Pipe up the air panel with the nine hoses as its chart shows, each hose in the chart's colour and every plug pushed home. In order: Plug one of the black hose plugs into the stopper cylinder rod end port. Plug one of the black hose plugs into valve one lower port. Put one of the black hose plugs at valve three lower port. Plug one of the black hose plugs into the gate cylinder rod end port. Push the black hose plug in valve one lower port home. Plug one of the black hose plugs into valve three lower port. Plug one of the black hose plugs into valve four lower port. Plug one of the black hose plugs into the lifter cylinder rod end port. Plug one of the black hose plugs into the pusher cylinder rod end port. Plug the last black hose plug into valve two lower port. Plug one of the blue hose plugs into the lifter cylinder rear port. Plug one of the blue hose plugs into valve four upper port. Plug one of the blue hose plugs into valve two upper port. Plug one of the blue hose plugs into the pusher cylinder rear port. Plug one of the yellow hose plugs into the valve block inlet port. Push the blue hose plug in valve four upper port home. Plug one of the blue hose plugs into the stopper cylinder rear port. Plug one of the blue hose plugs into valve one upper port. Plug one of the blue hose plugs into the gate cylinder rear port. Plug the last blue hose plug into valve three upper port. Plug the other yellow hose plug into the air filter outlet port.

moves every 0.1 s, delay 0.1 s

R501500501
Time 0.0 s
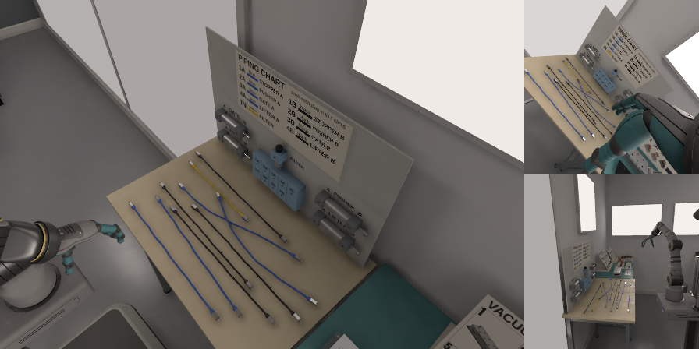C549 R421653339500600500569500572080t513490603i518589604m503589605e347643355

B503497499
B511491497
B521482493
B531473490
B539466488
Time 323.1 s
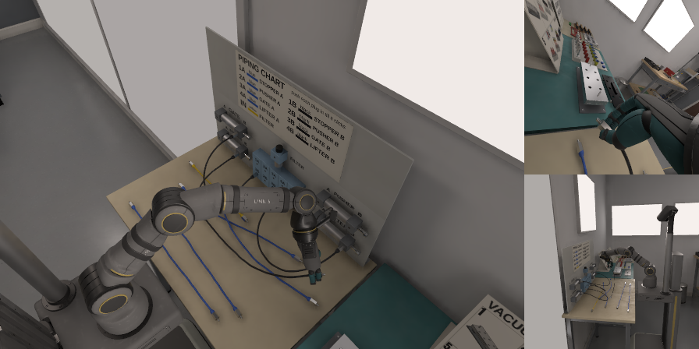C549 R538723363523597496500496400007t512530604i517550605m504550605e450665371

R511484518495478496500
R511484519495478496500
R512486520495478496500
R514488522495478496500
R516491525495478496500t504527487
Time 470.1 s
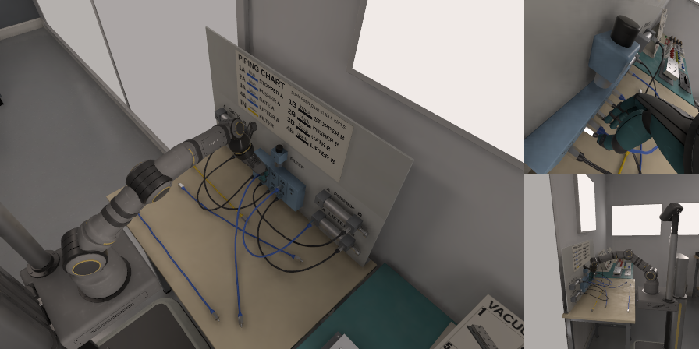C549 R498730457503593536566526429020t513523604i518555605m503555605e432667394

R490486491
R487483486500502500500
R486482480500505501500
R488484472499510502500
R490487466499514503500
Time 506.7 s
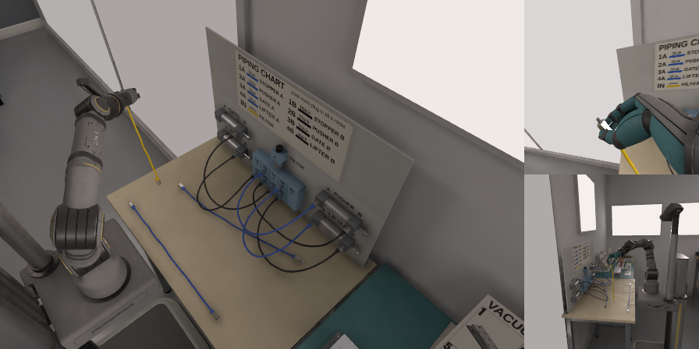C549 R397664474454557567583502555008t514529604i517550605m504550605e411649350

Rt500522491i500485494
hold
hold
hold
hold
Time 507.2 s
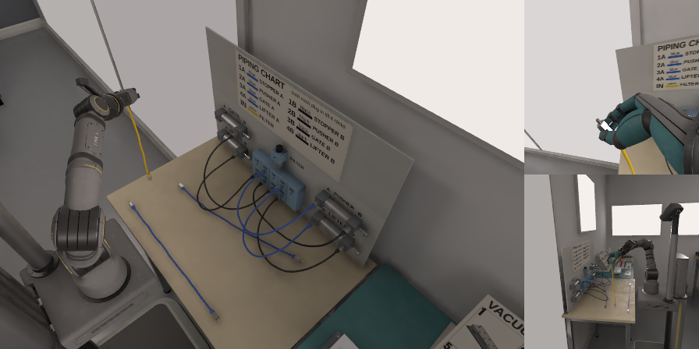C549 R397664474454557568583502555008t512529604i517550605m504550605e412650350

Rt502523490i500487495
hold
hold
hold
hold
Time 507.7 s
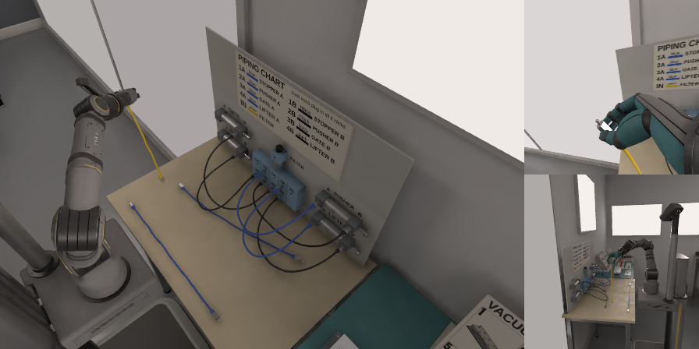C549 R397664474454557568583502555008t512529604i519549605m504550605e412650350

hold
hold
hold
hold
Rt504523490i498488495m500492496
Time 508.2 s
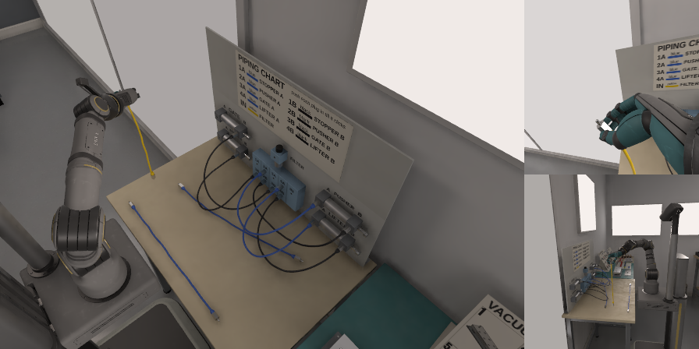C549 R397664474454557568583502555008t512529604i519549605m504550605e412650350

hold
hold
hold
hold
hold
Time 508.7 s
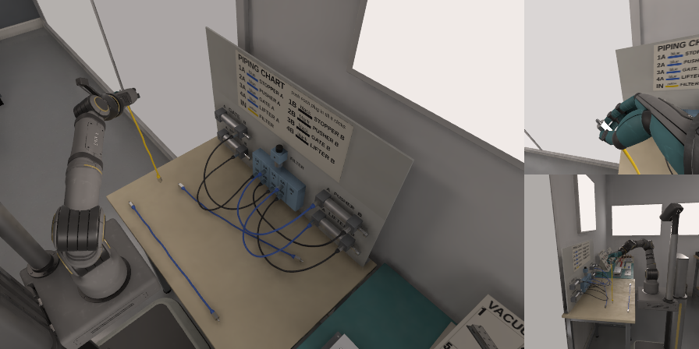C549 R397664474454557568583502555008t512529604i518550605m504550605e412650350

hold
hold
hold
hold
hold
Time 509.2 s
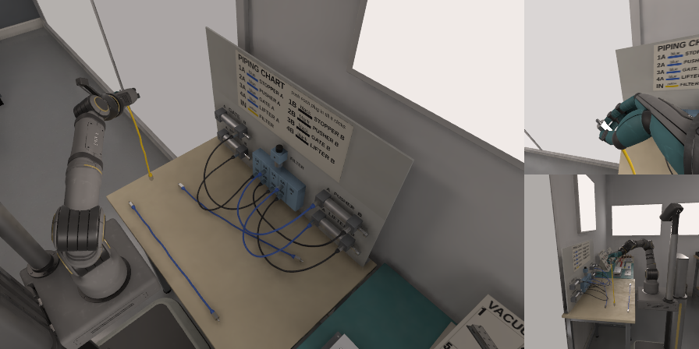C549 R397664474454557568583502555008t512529604i518550605m504550605e412650350

hold
hold
hold
hold
hold
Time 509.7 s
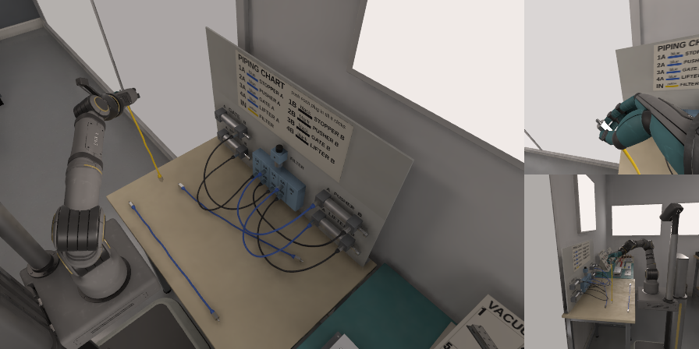C549 R397664474454557568583502555008t512529604i518550605m504550605e412650350

hold
hold
hold
hold
hold
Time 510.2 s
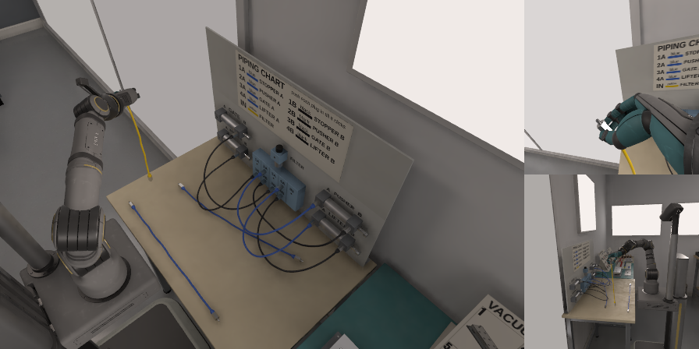C549 R397664474454557568583502555008t512529604i518550605m504550605e412650350

hold
hold
hold
hold
hold
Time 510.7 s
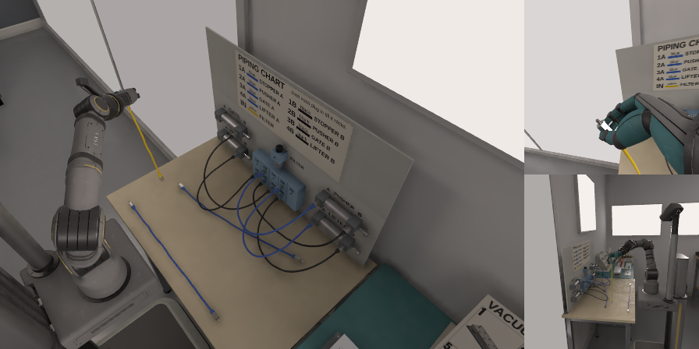C549 R397664474454557568583502555008t512529604i518550605m504550605e412650350

Rt505523490
hold
hold
hold
hold
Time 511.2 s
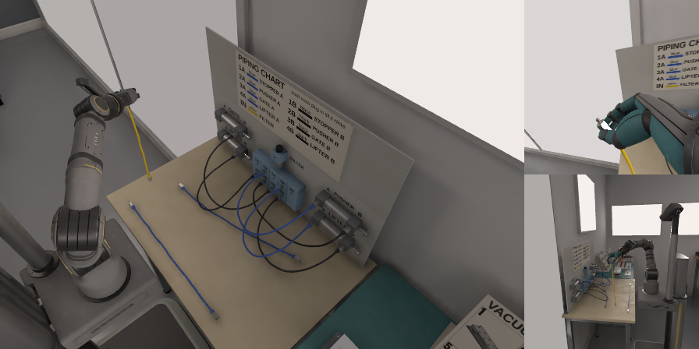C549 R397664474454557568583502555008t514529604i518550605m504550605e412650350

hold
hold
hold
hold
hold
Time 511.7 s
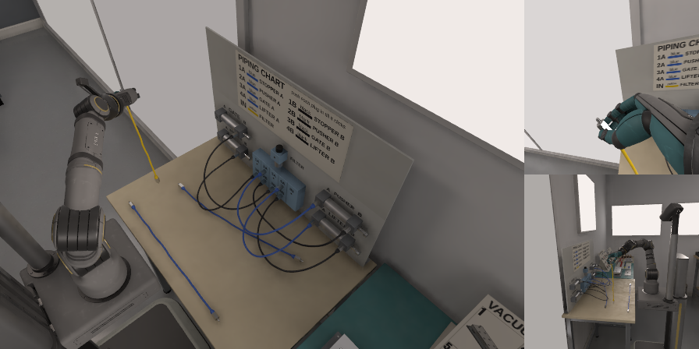C549 R397664474454557568583502555008t514529604i518550605m504550604e412650350

Rt502523490i499486494
hold
hold
hold
hold
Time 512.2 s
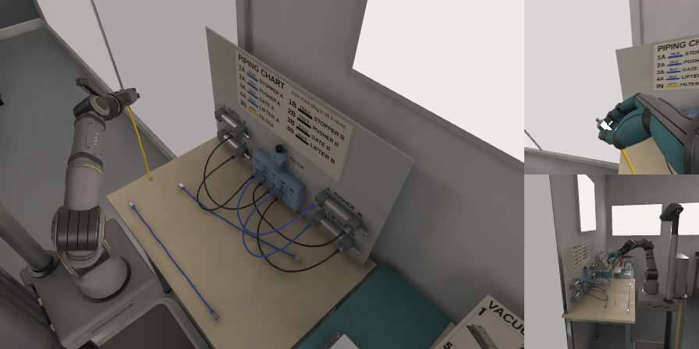C549 R397664474454557568583502555008t513529604i519550605m504550605e412650350

hold
hold
hold
hold
hold
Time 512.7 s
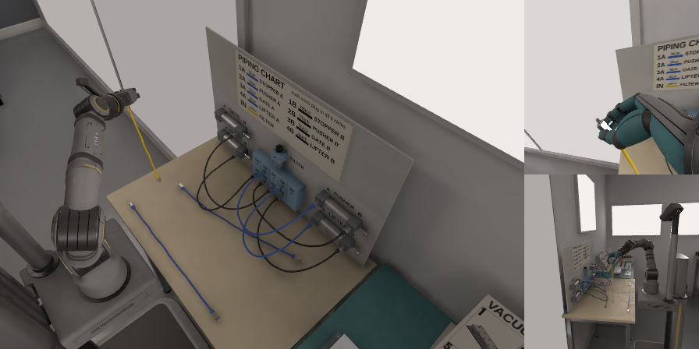C549 R397664474454557568583502555008t513529604i519550605m504550605e412650350

hold
hold
hold
hold
hold
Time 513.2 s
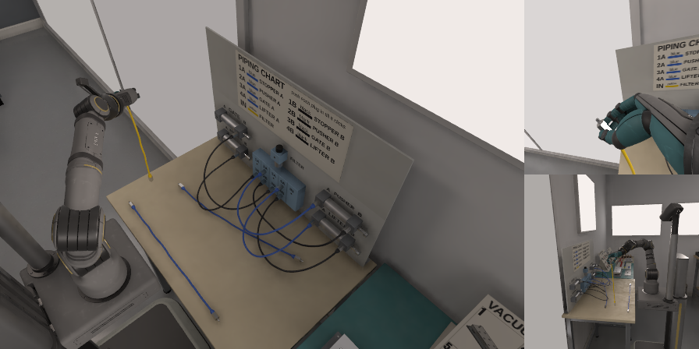C549 R397664474454557568583502555008t513529604i519550605m504550605e412650350

hold
hold
hold
hold
hold
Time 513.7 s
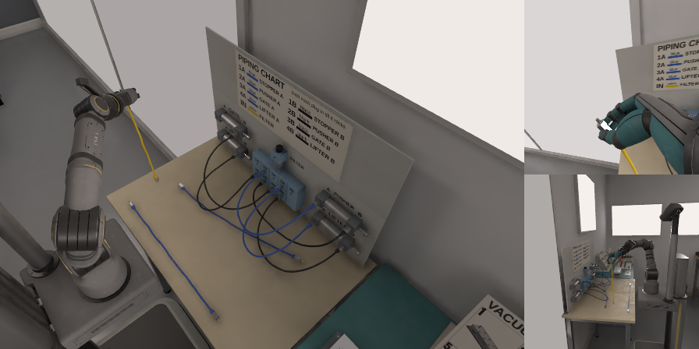C549 R397664474454557568583502555008t513529604i519550605m504550605e412650350

hold
hold
hold
hold
hold
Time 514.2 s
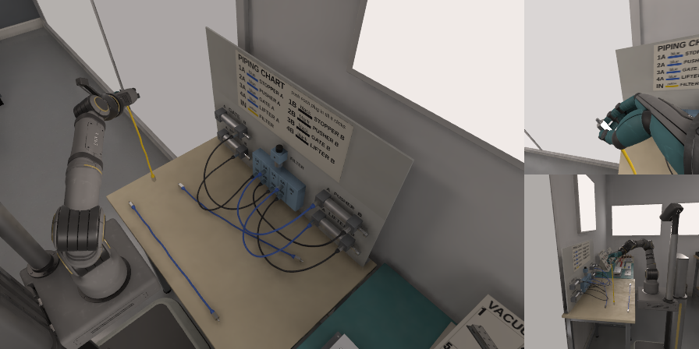C549 R397664474454557568583502555008t513529604i519550605m504550605e412650350

hold
hold
hold
hold
hold
R504500498
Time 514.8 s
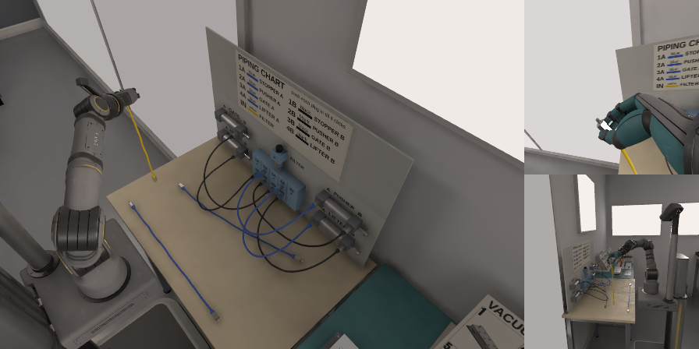C549 R397664474454557568583502555008t513529604i519550605m504550605e412650350

R507499495499500499500
R513499490498500499500
R519499485497499498500
R526499479496499498500
R532499475495498497500
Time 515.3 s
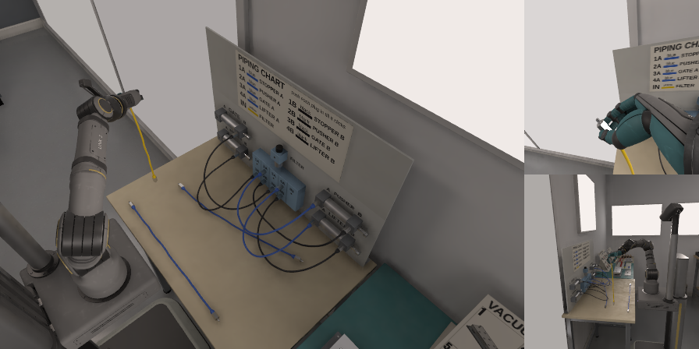C549 R402664470454560566583502556008t513529604i519550605m504550605e415652347

R535499472494498497500
R537499470494498496500
R538498469494498496500
R539498467493498496500
R539498466494499497500
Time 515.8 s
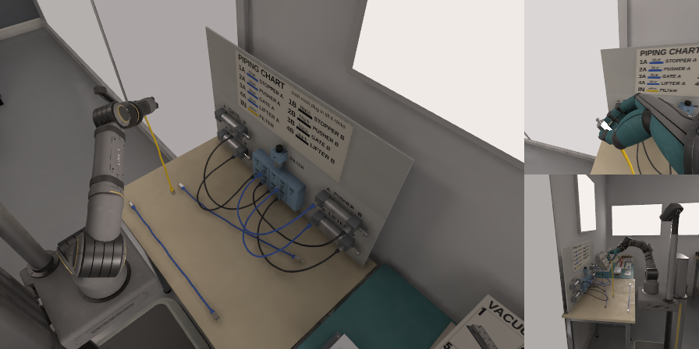C549 R415664459456566560582502557008t513529604i519550605m504550605e421659341

R538499465495501497500
R536500464496503498500
R534500463497504498500
R532500461498506499500e499520478
R531500460498507499500
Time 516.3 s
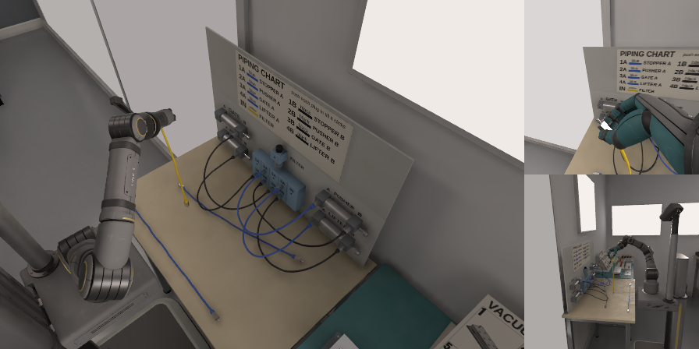C549 R431663443460571558584503555008t513529604i519550605m504550605e424669331

R531500459499508500500
R531500458499508500500
R530499459499508500500
R529499459499508500500
R530499459499508500500
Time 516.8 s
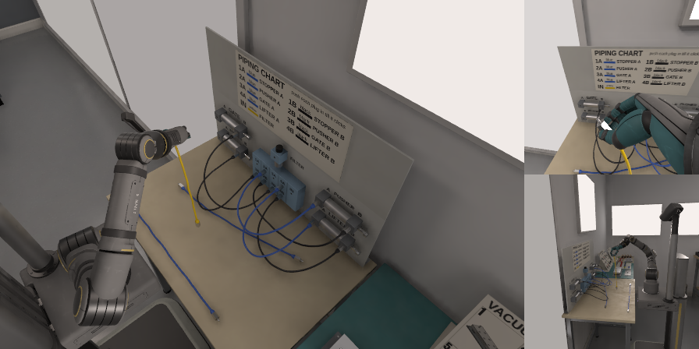C549 R442663428466572561589503546008t513529604i519550605m504550605e422675324

R531499459500508500500
R531500460500508500500
R529501461500509500500e491514487
R527501462500509500500
R525501464499509500500
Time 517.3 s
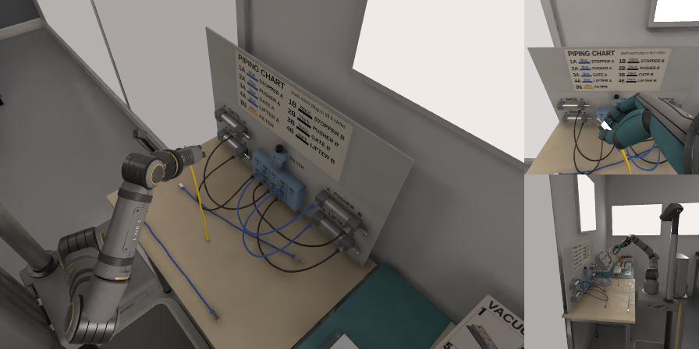C549 R455663411474571565594503534008t513529604i519550605m504550604e417682316

R522502466499509500500
R519502467499510500500
R516503468500510501500
R514504469500511501500
R513505471500510501500
